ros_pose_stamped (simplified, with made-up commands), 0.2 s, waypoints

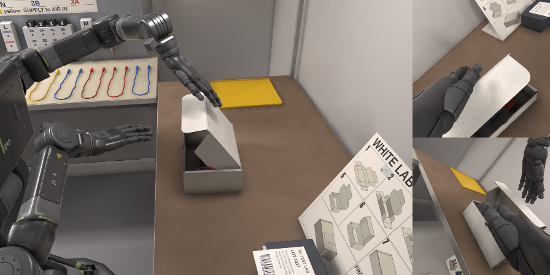R 365 -36 126, 24 24 -94, 67 66 34, 30, tips 56 104 74, 27 143 97, 4 154 102, -17 143 100, -40 122 85. L 538 78 225, -19 -12 -97, -96 24 16, 30, tips 55 -104 75, 27 -143 97, 4 -153 102, -17 -145 98, -40 -123 85. Base. Camera 553 -842 720, 5 83 -56, 100 -7 -1
right_pose: {position: {x: 0.3653, y: -0.0363, z: 0.1257}, orientation: {x: 0.378, y: 0.909, z: 0.160, w: 0.066}}
right_gripper: {position: 0.0295}
right_thumb: {thumb_x: 0.0557, thumb_y: 0.1037, thumb_z: 0.0741}
right_index: {index_x: 0.0272, index_y: 0.1430, index_z: 0.0967}
right_middle: {middle_x: 0.0042, middle_y: 0.1535, middle_z: 0.1020}
right_ring: {ring_x: -0.0174, ring_y: 0.1434, ring_z: 0.0997}
right_little: {little_x: -0.0401, little_y: 0.1225, little_z: 0.0854}
left_pose: {position: {x: 0.5376, y: 0.0778, z: 0.2248}, orientation: {x: 0.615, y: -0.780, z: -0.014, w: 0.112}}
left_gripper: {position: 0.0296}
left_thumb: {thumb_x: 0.0555, thumb_y: -0.1037, thumb_z: 0.0748}
left_index: {index_x: 0.0267, index_y: -0.1432, index_z: 0.0967}
left_middle: {middle_x: 0.0044, middle_y: -0.1533, middle_z: 0.1017}
left_ring: {ring_x: -0.0174, ring_y: -0.1448, ring_z: 0.0975}
left_little: {little_x: -0.0400, little_y: -0.1227, little_z: 0.0849}
base: {forward: 0.0000, left: 0.0000, turn_left: 0.000}

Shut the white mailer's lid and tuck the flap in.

right_pose: {position: {x: 0.3687, y: -0.0218, z: 0.1255}, orientation: {x: 0.378, y: 0.909, z: 0.160, w: 0.067}}
right_thumb: {thumb_x: 0.0556, thumb_y: 0.1039, thumb_z: 0.0739}
right_index: {index_x: 0.0268, index_y: 0.1422, index_z: 0.0975}
right_middle: {middle_x: 0.0042, middle_y: 0.1528, middle_z: 0.1016}
right_ring: {ring_x: -0.0178, ring_y: 0.1456, ring_z: 0.0967}
right_little: {little_x: -0.0402, little_y: 0.1226, little_z: 0.0853}
left_pose: {position: {x: 0.5424, y: 0.0785, z: 0.2104}, orientation: {x: 0.615, y: -0.780, z: -0.013, w: 0.111}}
left_gripper: {position: 0.0301}
left_thumb: {thumb_x: 0.0556, thumb_y: -0.1041, thumb_z: 0.0751}
left_index: {index_x: 0.0266, index_y: -0.1428, index_z: 0.0972}
left_middle: {middle_x: 0.0037, middle_y: -0.1527, middle_z: 0.1023}
left_ring: {ring_x: -0.0172, ring_y: -0.1442, ring_z: 0.0977}
left_little: {little_x: -0.0401, little_y: -0.1224, little_z: 0.0848}
base: {forward: 0.0001, left: 0.0002, turn_left: 0.000}
